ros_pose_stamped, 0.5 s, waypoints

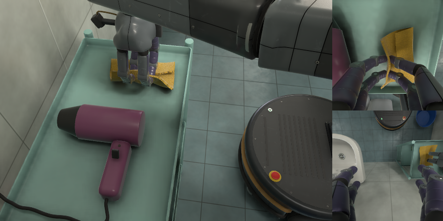R 680 -91 1123, 0 0 -100, 0 100 0, 151, tips 22 -87 176, 22 87 176, -22 87 176, -22 -87 176. L 671 234 846, 0 5 -100, -8 -100 -5, 0, tips 22 10 174, 22 -9 174, -22 -8 174, -22 8 173. Camera 538 698 1356, 9 -58 -81, -99 -15 -1
right_pose: {position: {x: 0.6797, y: -0.0905, z: 1.1227}, orientation: {x: 0.000, y: -1.000, z: 0.000, w: 0.000}}
right_gripper: {position: 0.1513}
right_thumb: {thumb_x: 0.0221, thumb_y: -0.0874, thumb_z: 0.1760}
right_index: {index_x: 0.0221, index_y: 0.0872, index_z: 0.1761}
right_middle: {middle_x: -0.0221, middle_y: 0.0872, middle_z: 0.1761}
right_ring: {ring_x: -0.0221, ring_y: -0.0872, ring_z: 0.1761}
left_pose: {position: {x: 0.6711, y: 0.2340, z: 0.8457}, orientation: {x: -0.999, y: 0.040, z: -0.001, w: 0.024}}
left_gripper: {position: 0.0000}
left_thumb: {thumb_x: 0.0218, thumb_y: 0.0101, thumb_z: 0.1740}
left_index: {index_x: 0.0221, index_y: -0.0089, index_z: 0.1736}
left_middle: {middle_x: -0.0221, middle_y: -0.0080, middle_z: 0.1737}
left_ring: {ring_x: -0.0221, ring_y: 0.0082, ring_z: 0.1729}

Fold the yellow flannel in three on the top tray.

left_pose: {position: {x: 0.6710, y: 0.2341, z: 0.8457}, orientation: {x: -0.999, y: 0.040, z: -0.001, w: 0.024}}
left_thumb: {thumb_x: 0.0220, thumb_y: -0.0088, thumb_z: 0.1646}
left_index: {index_x: 0.0221, index_y: 0.0198, index_z: 0.1576}
left_middle: {middle_x: -0.0221, middle_y: 0.0197, middle_z: 0.1579}
left_ring: {ring_x: -0.0221, ring_y: -0.0180, ring_z: 0.1587}
